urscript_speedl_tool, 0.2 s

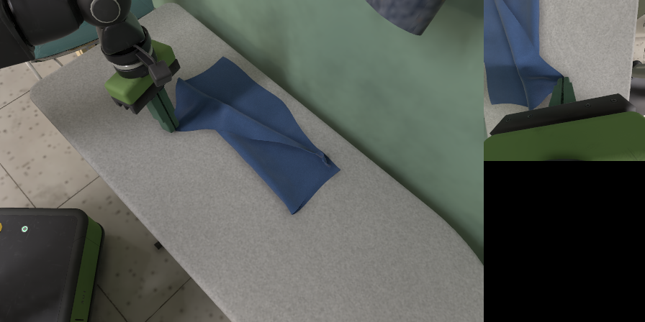R -105 567 342, 21 97 -12, -55 1 -84, 2. Camera 1462, 5 90 43, 100 -5 0

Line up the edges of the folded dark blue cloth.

speedl(in_tool([0.017, -0.039, -0.052, 0.03, 0.62, 0.00]), a=5)
rq_move(248)
